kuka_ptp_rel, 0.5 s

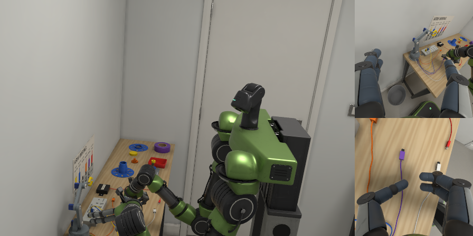R joints -1 3 130 -10 -102 141, 464 -306 72, -6 -52 -85, -89 -36 28, 21, tips 0 -19 129, 12 19 131, -12 18 131. L joints 20 18 137 97 -107 86, 499 139 315, 67 -63 -39, -63 -76 14, 126, tips 0 75 145, 12 -74 147, -12 -74 147. Torso joints 504. Base. Camera 255 1310 1046, 3 -95 -30, -99 -6 9

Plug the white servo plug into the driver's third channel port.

R: PTP_REL {A1 -8.52, A2 -16.25, A3 1.79, A4 -17.77, A5 13.15, A6 4.23}
L: PTP_REL {A1 -0.05, A2 0.04, A3 -0.27, A4 -0.10, A5 -0.01, A6 -0.16}
